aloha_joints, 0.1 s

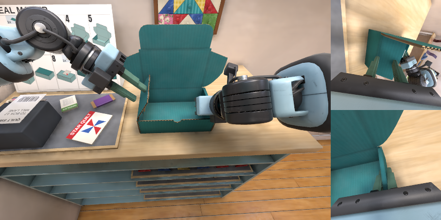R joints 141 42 -104 131 53 -81 95, 535 -153 879, 69 -1 -73, -1 -100 1, 9. L joints 133 42 -85 102 -58 61 -125, 523 61 957, -1 -70 -71, 0 -71 70, 37. Torso joints 280. Base. Head -3 46. Camera 232 -4 1182, 70 -4 -72, -5 -100 0
[2.321, 0.741, -1.490, 1.775, -1.012, 1.056, -2.181, 0.33, 2.457, 0.730, -1.822, 2.278, 0.916, -1.407, 1.653, 0.08, 0.280, 0.000, 0.000, 0.000, -0.051, 0.800]

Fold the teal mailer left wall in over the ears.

[2.314, 0.740, -1.497, 1.780, -1.024, 1.052, -2.180, 0.53, 2.453, 0.730, -1.828, 2.283, 0.899, -1.408, 1.660, 0.00, 0.280, 0.000, 0.000, 0.000, -0.050, 0.800]
